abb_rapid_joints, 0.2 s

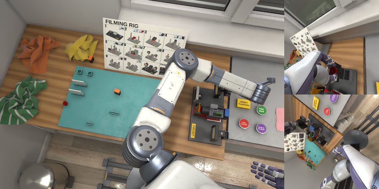R joints 38 64 -59 111 -58 65 -100, 365 -130 278, -47 88 4, 19 15 -97, 96, tips 15 -12 123, 21 106 124, 4 106 125, -13 107 122, -28 104 102. L joints 71 24 -93 83 48 -105 137, 577 181 166, 0 1 -100, -23 -97 -1, 20, tips 15 -28 125, 24 -63 126, 6 -63 126, -10 -40 66, -22 -39 59. Torso joints 903. Base. Camera 38 188 1139, 21 23 -95, 74 -68 0
T_ROB_R: MoveAbsJ [38.3,64.3,-58.9,111.1,-58.3,65.1,-99.7], vmax, fine, tool0;
T_ROB_R: g_MoveTo 96.0;
T_ROB_R: Set_thumb [15.0,-12.0,123.1];
T_ROB_R: Set_index [21.1,105.7,124.2];
T_ROB_R: Set_middle [4.0,106.2,125.3];
T_ROB_R: Set_ring [-12.5,106.7,121.6];
T_ROB_R: Set_little [-28.1,104.4,102.2];
T_ROB_L: MoveAbsJ [70.6,23.9,-92.9,82.6,48.4,-105.2,137.1], vmax, fine, tool0;
T_ROB_L: g_MoveTo 20.0;
T_ROB_L: Set_thumb [15.4,-27.7,124.5];
T_ROB_L: Set_index [24.3,-62.7,125.7];
T_ROB_L: Set_middle [6.2,-62.8,125.9];
T_ROB_L: Set_ring [-10.2,-40.2,66.0];
T_ROB_L: Set_little [-21.6,-39.1,59.1];
Set_torso [903.1];
Set_base [0.0,0.0,0.0];

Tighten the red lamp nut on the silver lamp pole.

T_ROB_R: MoveAbsJ [38.3,64.3,-58.9,111.1,-58.4,65.1,-99.7], vmax, fine, tool0;
T_ROB_L: MoveAbsJ [72.4,27.3,-96.5,88.4,45.9,-99.1,129.5], vmax, fine, tool0;
T_ROB_L: g_MoveTo 4.4;
T_ROB_L: Set_thumb [15.4,-30.6,123.5];
T_ROB_L: Set_index [23.8,-58.7,125.2];
T_ROB_L: Set_middle [6.3,-58.5,125.7];
T_ROB_L: Set_ring [-10.2,-40.2,65.9];
T_ROB_L: Set_little [-21.3,-39.1,59.1];
